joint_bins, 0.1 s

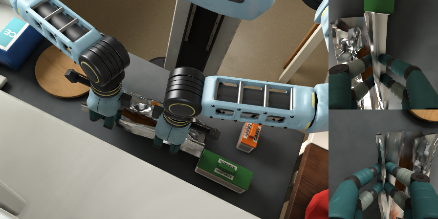R joints 73 30 -77 105 -104 97 70, 433 -70 90, 0 0 -100, -100 -4 0, 0, tips 19 -5 132, 19 10 132, -19 7 132, -19 -7 132. L joints 94 33 -100 108 -90 81 78, 424 79 92, 1 0 -100, 100 4 1, 0, tips 18 0 130, 19 -15 130, -19 -13 130, -19 1 130. Torso joints 661. Base. Camera 721 120 834, -43 -10 -90, -42 90 11

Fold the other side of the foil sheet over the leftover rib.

128 130 129 135 129 130 133 0 128 128 128 128 128 128 128 128 128 128 128 128 129 130 129 135 128 129 133 0 128 128 128 128 128 128 128 128 128 128 128 128 128 128 128 128
